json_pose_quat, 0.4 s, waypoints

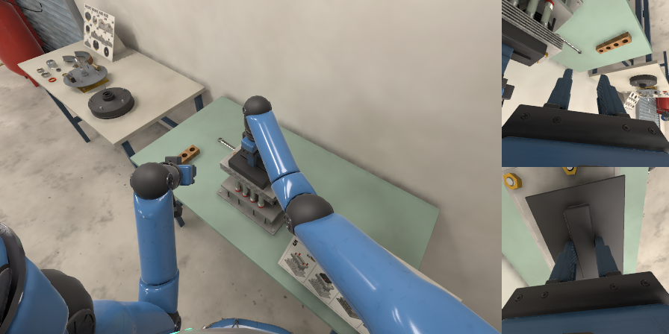R 635 84 286, 5 1 -100, -87 50 -4, 32. L 488 274 366, 66 9 -74, -15 99 0, 40. Base. Camera 104 13 924, 61 10 -79, 17 -99 0
{"right": {"position": [0.635, 0.084, 0.286], "rotation": [0.021, -0.500, 0.866, -0.009], "gripper": 0.032}, "left": {"position": [0.488, 0.274, 0.366], "rotation": [0.358, -0.069, 0.931, 0.025], "gripper": 0.040}, "base": [0.000, 0.000, 0.000]}

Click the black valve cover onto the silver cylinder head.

{"right": {"position": [0.640, 0.085, 0.282], "rotation": [0.001, -0.500, 0.866, -0.001], "gripper": 0.000}, "left": {"position": [0.488, 0.273, 0.366], "rotation": [0.355, -0.065, 0.932, 0.026]}}
